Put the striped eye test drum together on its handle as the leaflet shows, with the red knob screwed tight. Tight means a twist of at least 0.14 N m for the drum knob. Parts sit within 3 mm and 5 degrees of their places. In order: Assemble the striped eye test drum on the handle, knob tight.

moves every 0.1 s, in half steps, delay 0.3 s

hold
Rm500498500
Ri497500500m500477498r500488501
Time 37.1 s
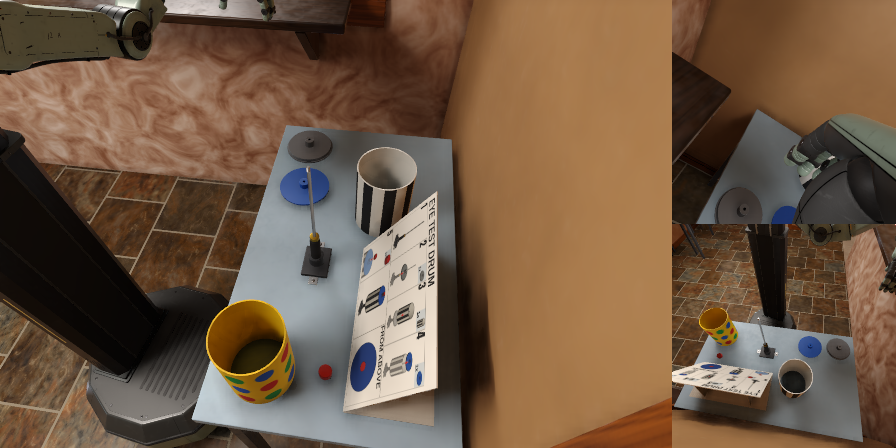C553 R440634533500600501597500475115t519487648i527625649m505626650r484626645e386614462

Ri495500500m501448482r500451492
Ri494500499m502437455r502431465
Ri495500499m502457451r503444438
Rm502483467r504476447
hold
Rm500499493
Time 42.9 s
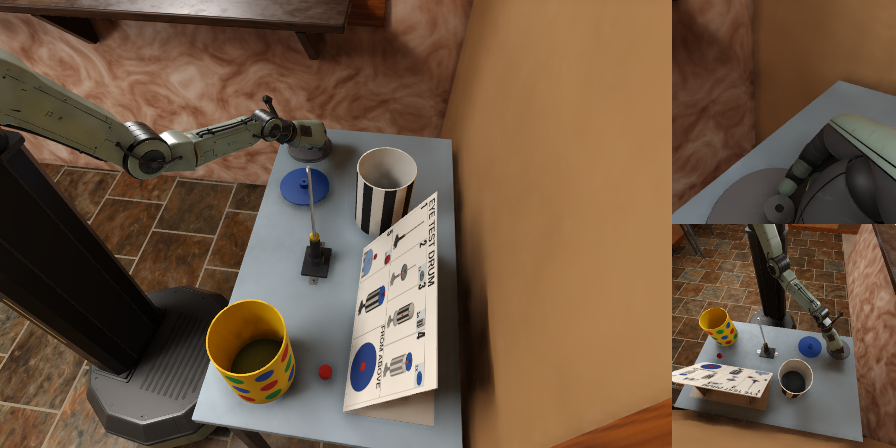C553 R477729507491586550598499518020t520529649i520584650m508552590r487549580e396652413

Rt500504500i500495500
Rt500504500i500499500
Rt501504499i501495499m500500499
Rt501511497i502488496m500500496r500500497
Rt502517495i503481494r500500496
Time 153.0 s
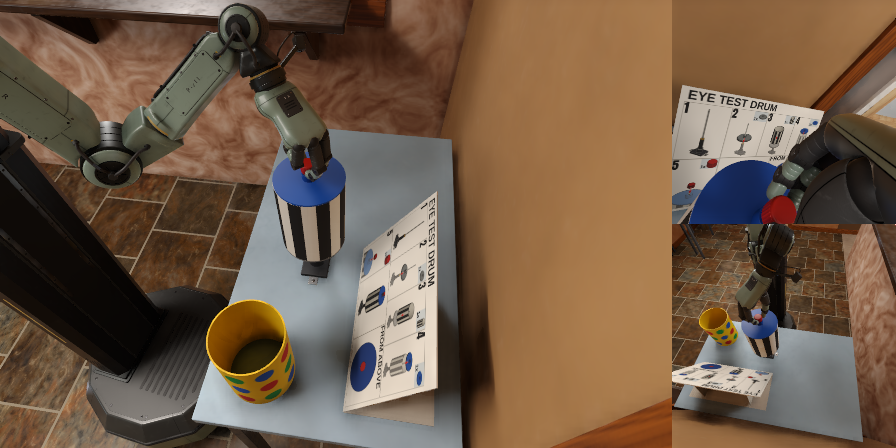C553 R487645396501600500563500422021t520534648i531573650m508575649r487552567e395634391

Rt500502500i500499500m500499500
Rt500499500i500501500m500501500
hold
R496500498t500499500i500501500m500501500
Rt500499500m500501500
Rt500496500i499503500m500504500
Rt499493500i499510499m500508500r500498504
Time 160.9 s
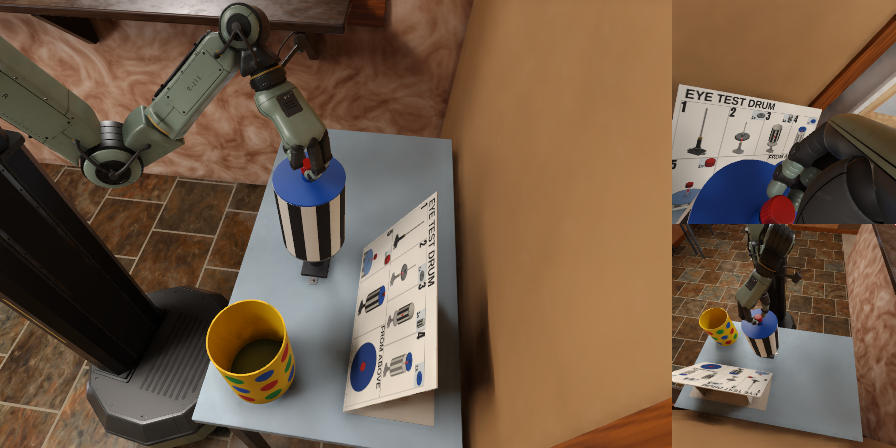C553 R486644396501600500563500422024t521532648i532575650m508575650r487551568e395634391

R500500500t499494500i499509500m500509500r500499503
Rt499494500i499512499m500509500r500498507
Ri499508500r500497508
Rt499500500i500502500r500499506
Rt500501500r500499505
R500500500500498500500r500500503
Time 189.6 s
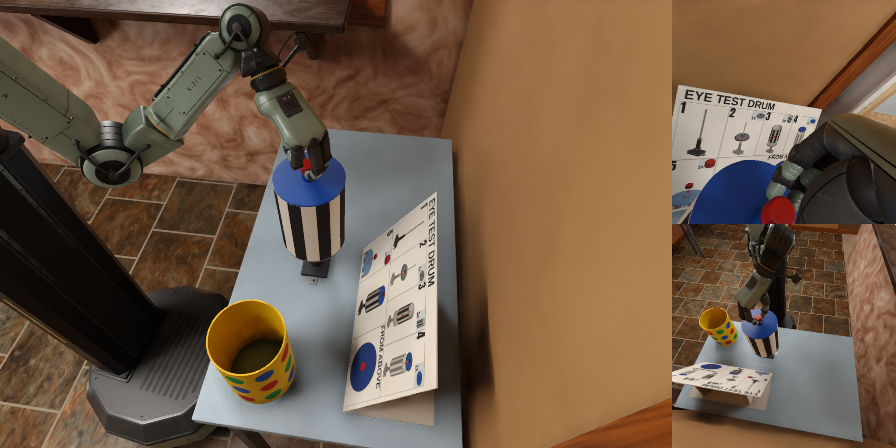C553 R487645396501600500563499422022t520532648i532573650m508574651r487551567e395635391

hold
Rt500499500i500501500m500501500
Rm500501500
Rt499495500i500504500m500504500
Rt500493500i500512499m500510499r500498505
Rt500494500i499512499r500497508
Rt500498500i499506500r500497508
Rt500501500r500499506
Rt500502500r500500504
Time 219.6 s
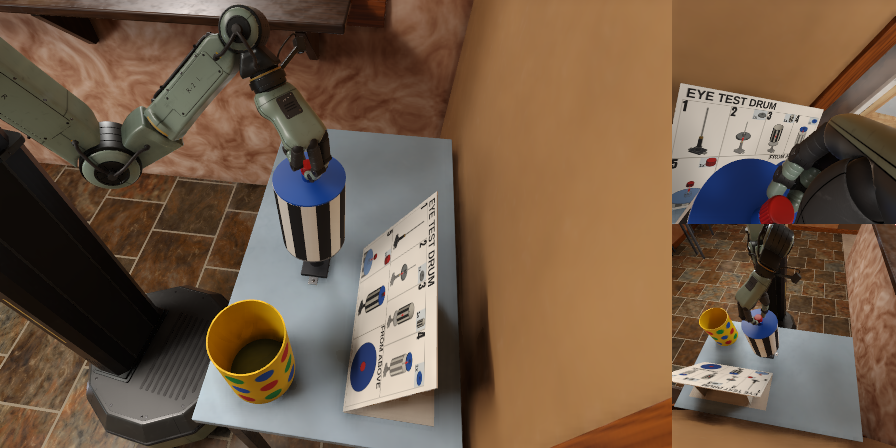C553 R486645396500600501564500423024t519532649i531575651m508575650r486552567e395635391

Rt500499500i500501500m500501500
Rt500498500m500501500
Rt500495500i499505500m500506500r500499501
Rt500493500i500512499m500511499r500498506
Rt500495500i499510499m500509500r501497508
Rt500499500i500504499m500504500r501498508
Rt500501500r500499506
Ri500499500r500500504
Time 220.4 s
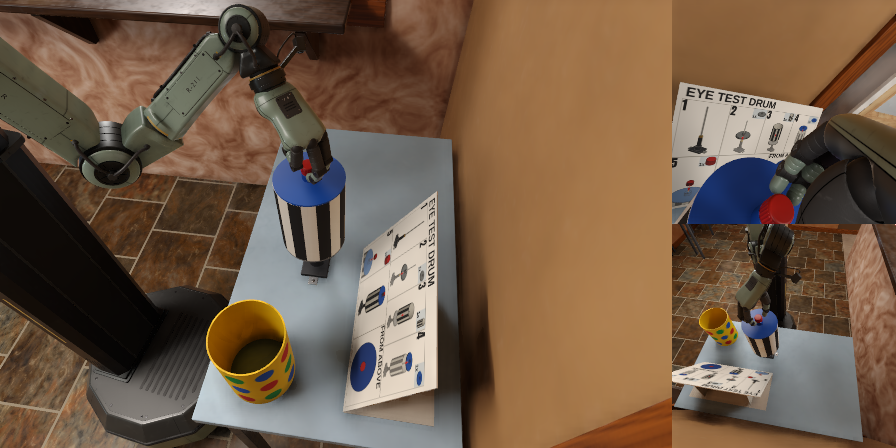C553 R486645396500600501563500423041t519525648i531586650m508585650r486549573e395635391

Rt500501500
Rr500500501
Rr500500501
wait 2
R500500500500492500500
R500500500500480500500
R500500500500458500500
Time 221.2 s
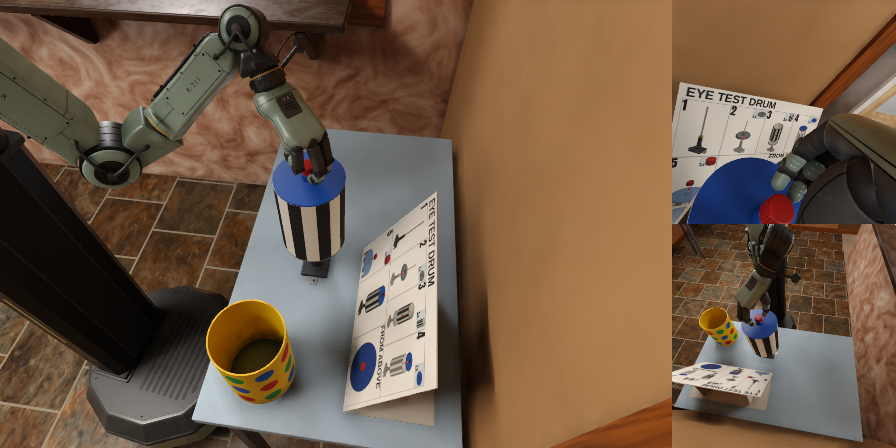C553 R486645396500600501564500423040t519526648i531586650m508586650r487548580e395635391

R500502500500434500500
R500502500500420500500
R500498500501418498500
R500498500503426499500
R500500500503440499500
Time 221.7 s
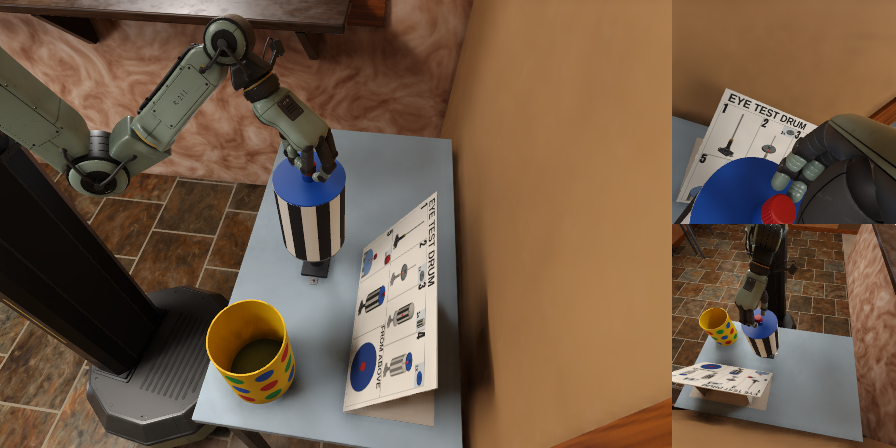C553 R486646396499600500592501461040t519527648i531586650m508586650r487548580e388637386

R502500501501460498500
R500500500501482498500
hold
hold
Rt500503500i500498500m500497500
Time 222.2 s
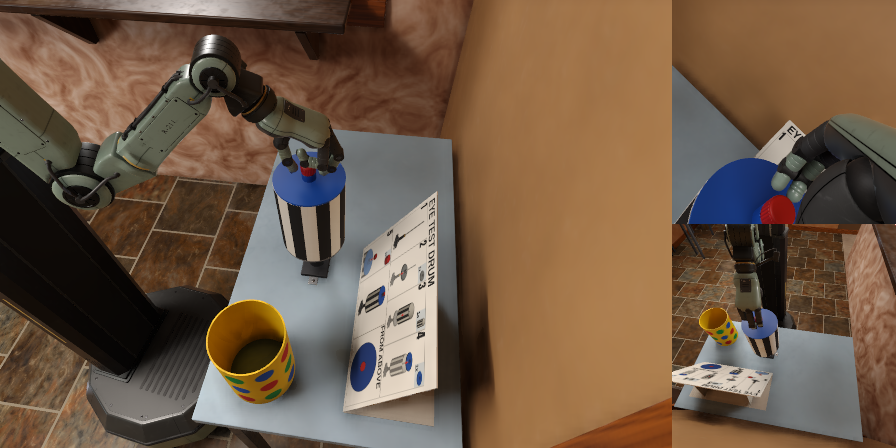C553 R486645397500600500600500507040t519527648i531586650m508586650r487548580e386638381

Rt500504500i500496500m500495500
Rt500504500m500495500
Rt500504500i500496500m500495500
Rt500503500i500496500m500495500
Rt500503500i500496500m500495500
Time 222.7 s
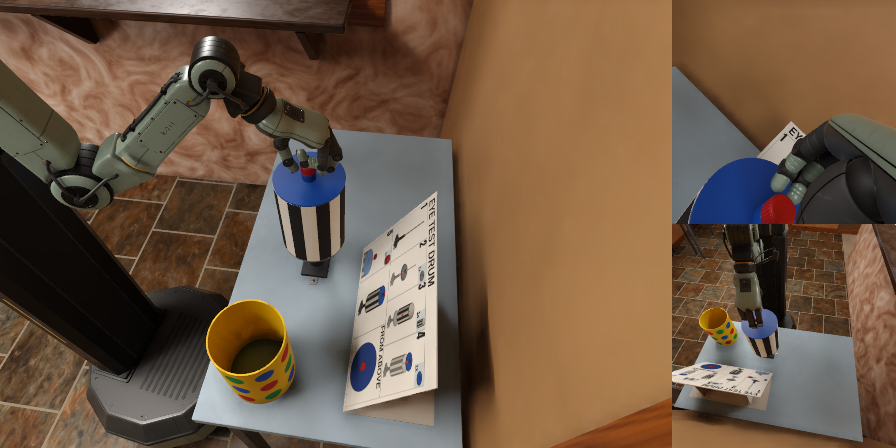C553 R486645397500600501600500507032t520530648i531582650m508581650r487548580e386638381

Rt500504500i500496500m500495500
Rt500504500i500496500m500499500
Rt500499500i500496500
Rt500501499i500501500m500498499
Rt500510498i499497499m500494498r500500498
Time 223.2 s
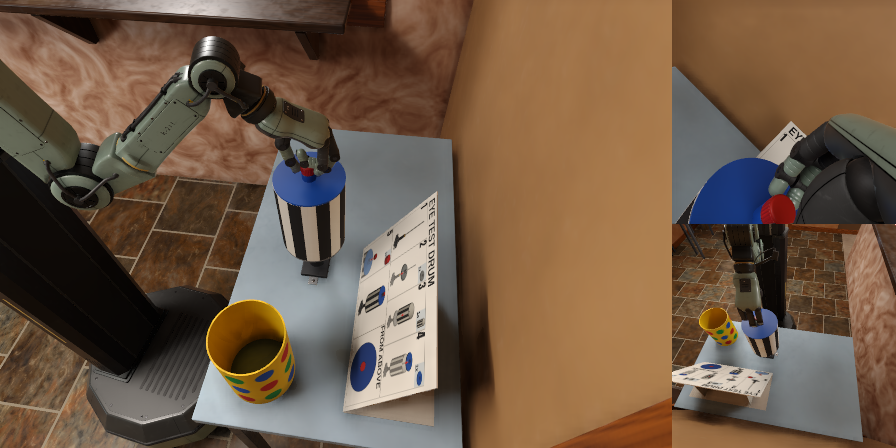C553 R486645397500600501600500507023t520534649i531576650m508576650r487548580e386638381

R500500500t501519495i499493497m499490496r500500496
Rt502521494i499491497m499490496
Rt501516496i499494499m500492497r500500496
Ri499494499m500492497r500500497
Rt502516496r500500497
Rt502517495m499491497r500501497
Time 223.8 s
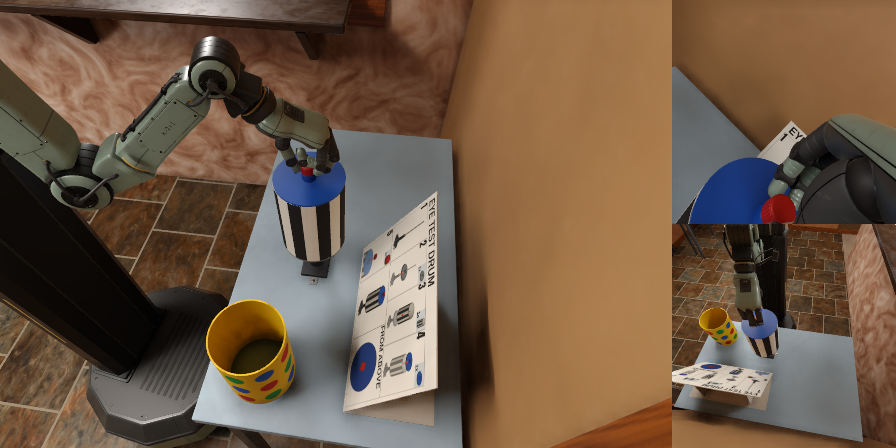C553 R486645397500600501600500507021t520535648i531575650m508575650r487549574e386638381

Ri499493498r500501497
Rt502518495r500501497
R500500500500504500500m500491496r500501497
R500500500500510500500t502519494
R500500500499516502500i499492497m500490496r500501498
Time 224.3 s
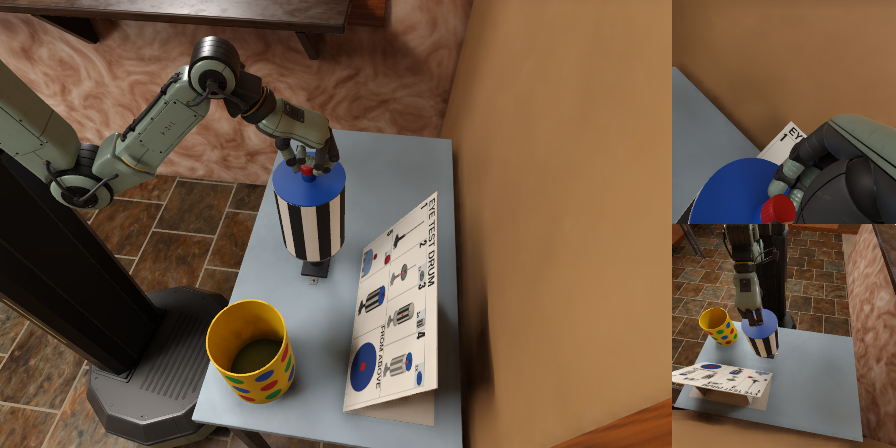C553 R486645397500600501600500507020t520535648i531575650m508575650r487550570e386638381

R500500500499522502500t502522493i498491497m499489495r500501499
R500500500500528500500t503522493
R500498500500528500500t505522493
R499498497500528500500m500487495
R500500496500528500500
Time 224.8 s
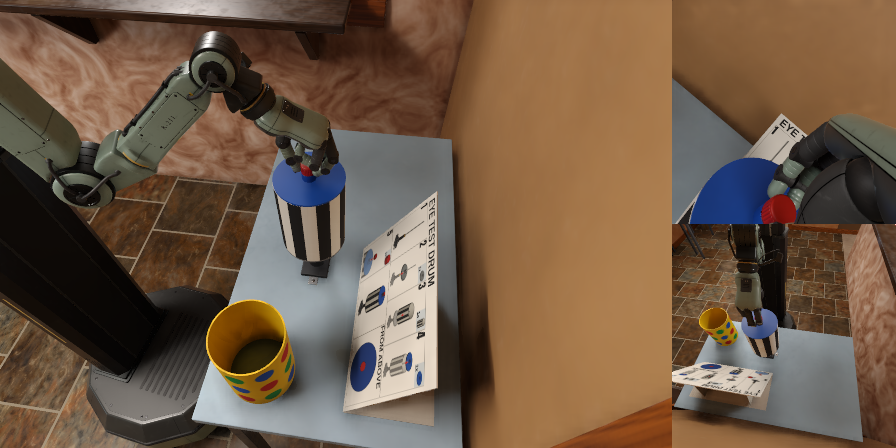C553 R486645397500600501600500490020t516536648i531574649m508576650r487551567e386638382

R500498496500528500500t510522494
R499498497499528502500
R500500496499528502500
R499500497500528500500t512522493
R499500497500530500500
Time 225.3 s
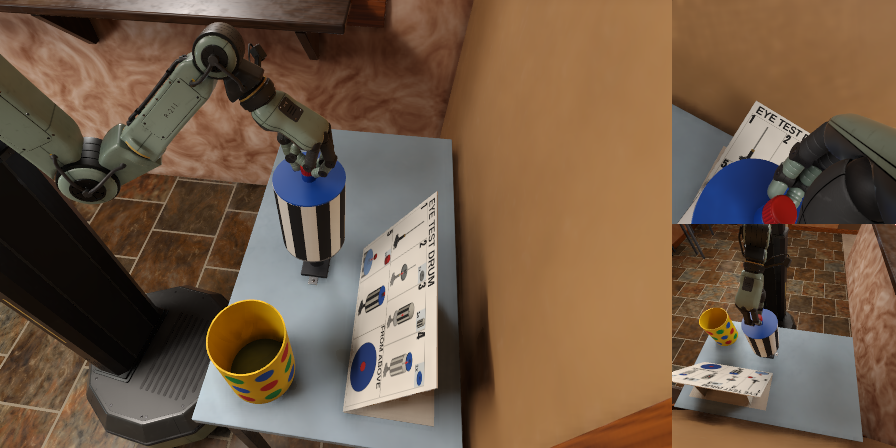C553 R486645397500600501594500465020t514536648i531574649m509575650r487551567e387638385

R500500500499530502500t513523493i498491497
R500500500499528502500
R499500497500528500500t514522493m498488495
R499498497500528500500
R498498499500528500500t516523493
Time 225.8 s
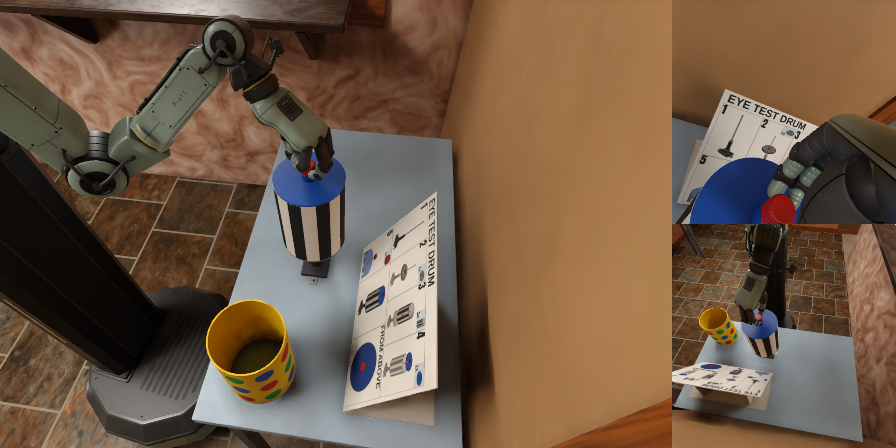C553 R486645396500600501582500442019t514536648i531574649m509575650r487551567e390637388

R500498500500526500500
R504498502499522502500t516522493i497488496m500494497
R504498505499516502500
hold
hold
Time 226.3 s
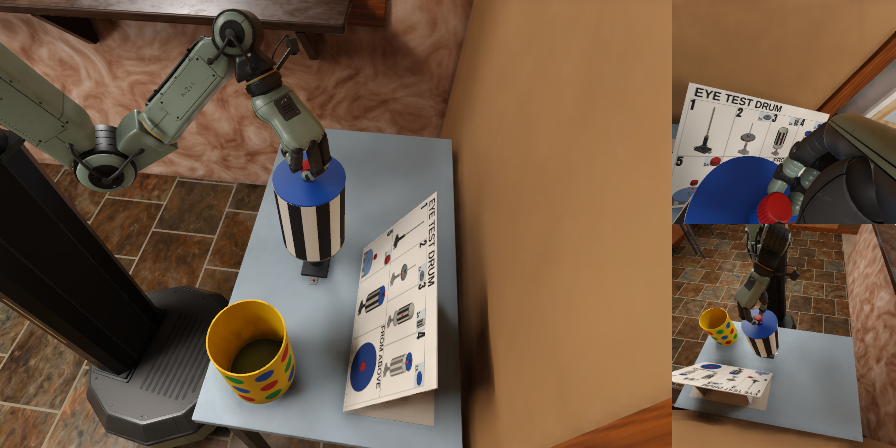C553 R486645395500600500565500424017t515537648i531576650m507570648r487551567e394635390

Rt512516496i498490497m500496499
Rt504506499i499497499m500499500
Rt500499500i500501500m500501500
hold
Rt502499500i500501500m500501500
Ri500501500m500501500
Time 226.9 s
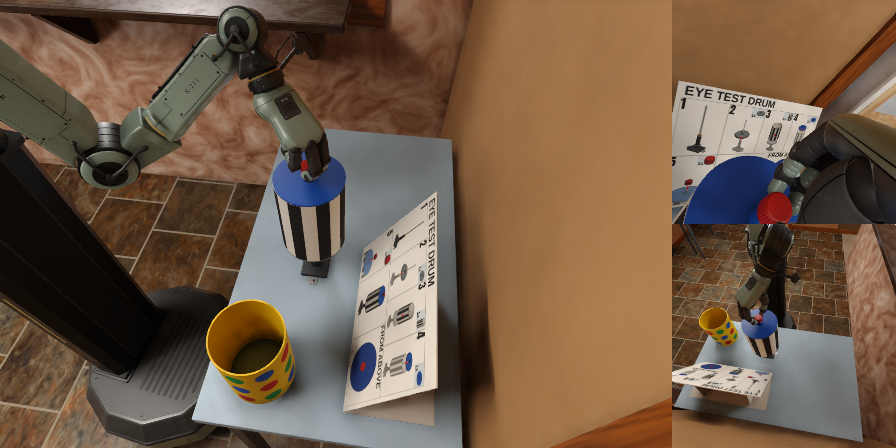C553 R486645395500600500563500423018t514536648i531576650m507571649r487551567e395635391

Rt502498500i500503500m500503500
Rt503493500i500506500m500510500r500499503
Rt505489500i499509500m501515500r500497507
Rt504488501i499511500m501515501r500497508
Ri500509500m501510501r500499507
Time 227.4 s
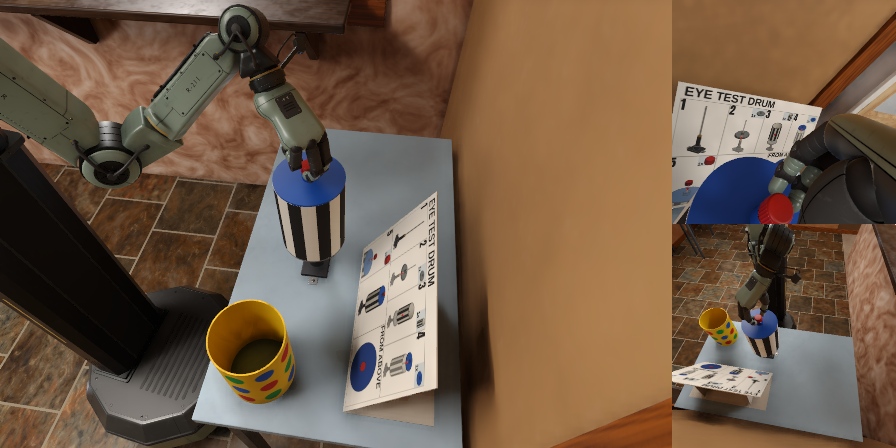C553 R486645396500600500563500422032t516530648i531582650m507580649r487550569e395635391

Ri500505500r500500505
hold
Rr500500502
hold
hold
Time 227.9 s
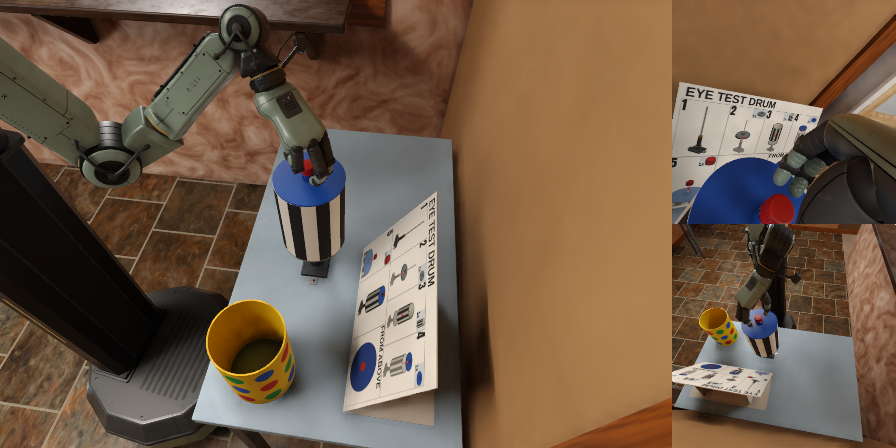C553 R486645396500600500563500423054t519520649i531593650m508592650r487548579e395635391

hold
R500496500500494500500
R500490500500488500500
R500482500500484500500
R500476500500480500500
R500470500500474500500
R500466500501468498500t500498500i500501500m500502500
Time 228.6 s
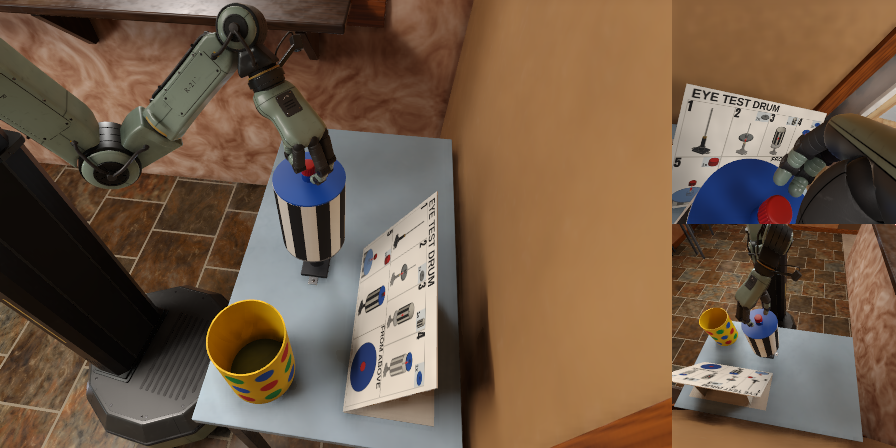C553 R486643396500600500569500428054t519520649i531593650m508592650r487548580e395635391

R502466501501466498500t500495500i500505500m500505500
R502468505500468500500t500492500i500508500m500508500
R502474528500472500500t500490500i500510500m500510500
R502482548502476501500t500489500i500511500m500511500
R503488564502478501500t500489500i500511500m500511500
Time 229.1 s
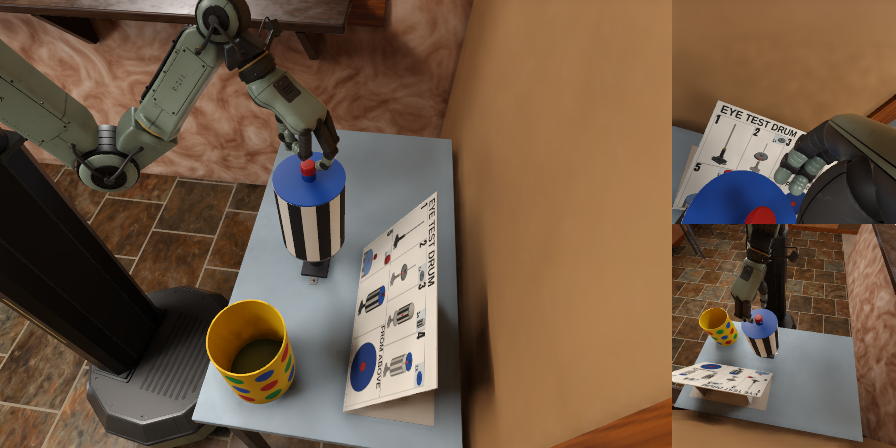C553 R486633397500600500588500453067t519513649i531599650m508599650r487548580e395635389

R503492573500478500500t500489500i500510500m500510500
R506492577500480500500t500489500i500510500m500510500
R506490577500480500500t501489500i500510500m500510500
R506490577502480501500t501490498m500511500
R507490575502480501500
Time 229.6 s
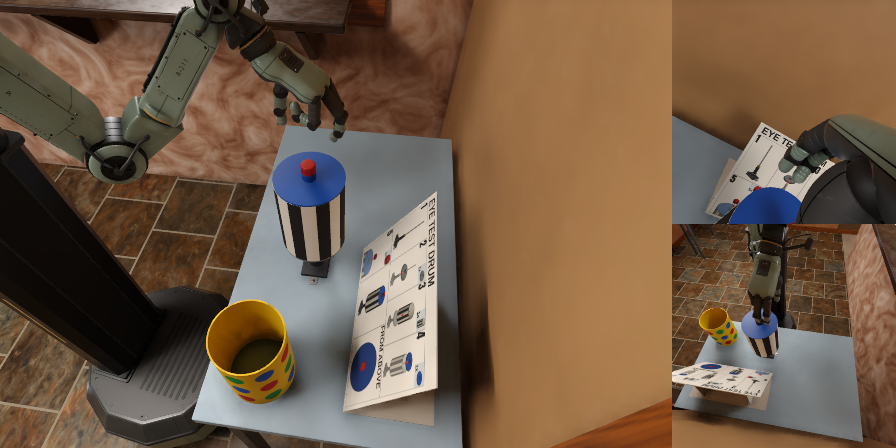C553 R487631415500600500596500471099t519497649i531615650m508615650r487548580e399633394

R505492574501478498500t500497499i500503499
R505490574501478498500i500503499
R502492566502482501500
R503494555502486501500
R503496542503488499500
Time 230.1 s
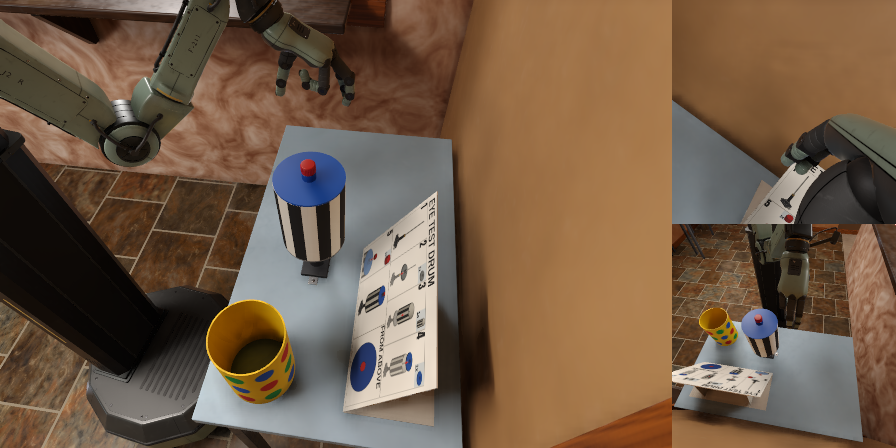C553 R489628436500600500600500491115t520487647i531624649m508626650r487548580e402629402

R502496528503492499500
R500498513
hold
R500500500500500500500
hold
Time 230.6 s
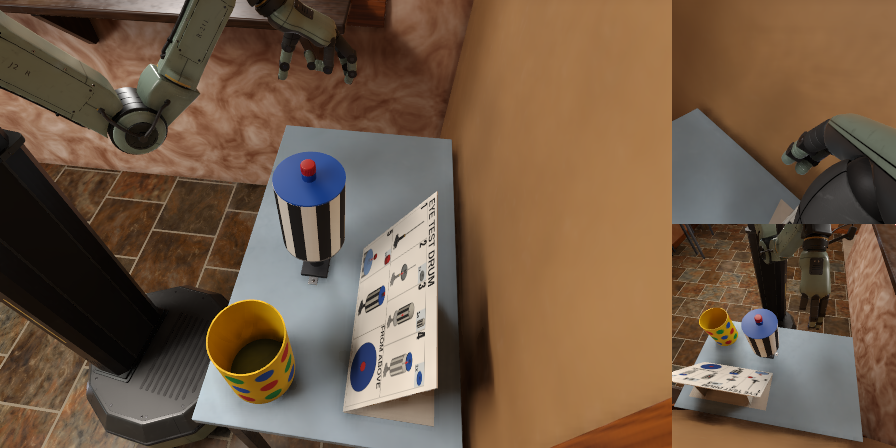C553 R489627447499600501600501500115t520487647i531625649m508626650r487548580e404627406

hold
hold
hold
hold
hold
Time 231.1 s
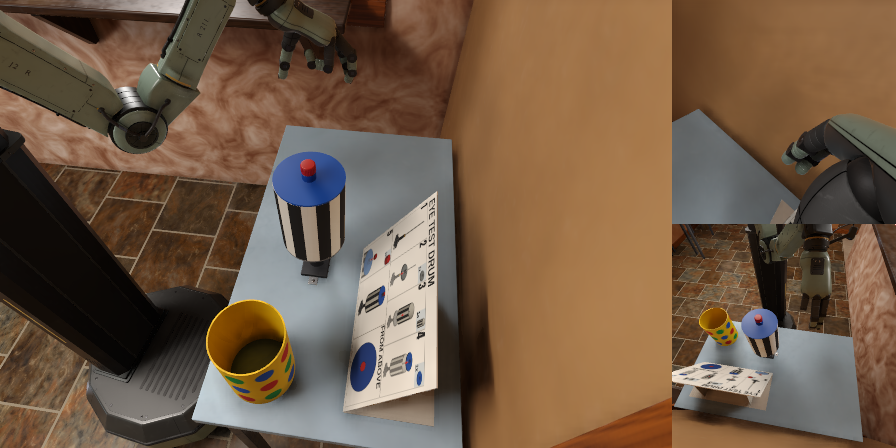C553 R489627447499600501600501500115t520487647i531625649m508626650r487548580e404627406

hold
hold
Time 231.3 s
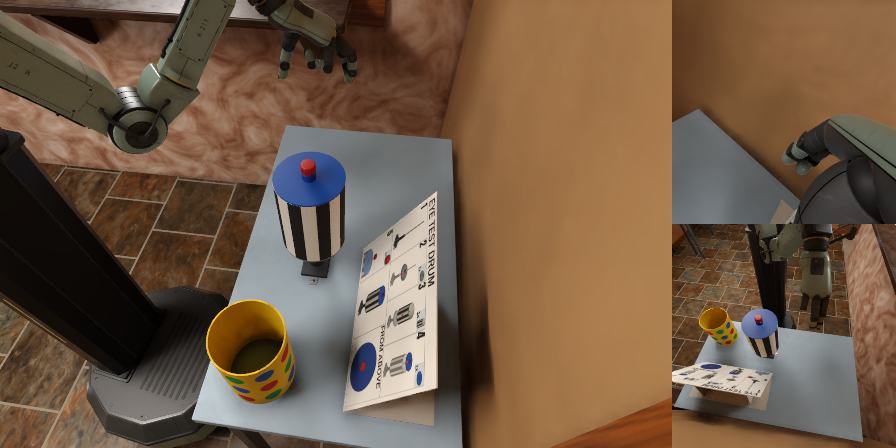C553 R489627447499600501600501500115t520487647i531625649m508626650r487548580e404627406

hold
hold
hold
hold
hold
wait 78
done
